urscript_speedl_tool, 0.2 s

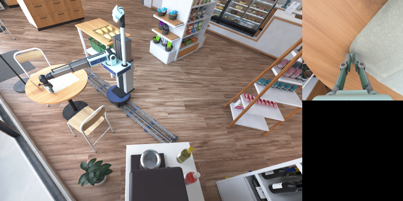R -1121 1391 1137, 0 100 0, -7 0 100, 10. Base. Camera 1411, 8 78 62, 99 -11 0

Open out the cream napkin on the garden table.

speedl(in_tool([0.001, -0.024, 0.008, 0.00, 0.00, 0.00]), a=5)
rq_move(183)
set_base([0.000, 0.000, 0.00])
